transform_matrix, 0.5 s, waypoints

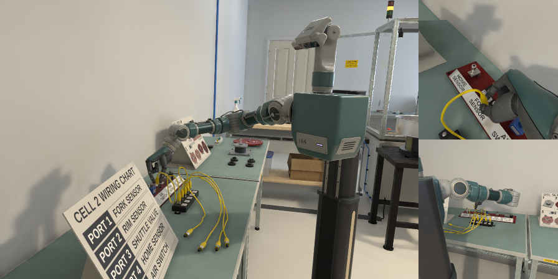R 494 -412 122, 10 35 -93, 97 -24 1, 2, tips 16 34 124, 16 58 126, 6 45 62, -10 43 55, -22 42 51. Base. Camera 1014 788 535, -53 -83 -18, -85 53 3
matrix: 0.223 0.970 0.098 0.494 0.904 -0.244 0.351 -0.412 0.364 0.010 -0.931 0.122; gripper: 0.002; thumb: 0.016 0.034 0.124; index: 0.016 0.058 0.126; middle: 0.006 0.045 0.062; ring: -0.010 0.043 0.055; little: -0.022 0.042 0.051
base: 0.000 0.000 0.000

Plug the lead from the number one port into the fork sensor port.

matrix: 0.631 0.599 0.493 0.479 0.480 -0.801 0.359 -0.451 0.609 0.010 -0.793 0.120; gripper: 0.000; thumb: 0.020 0.066 0.110; index: 0.022 0.027 0.110; little: -0.021 0.041 0.051
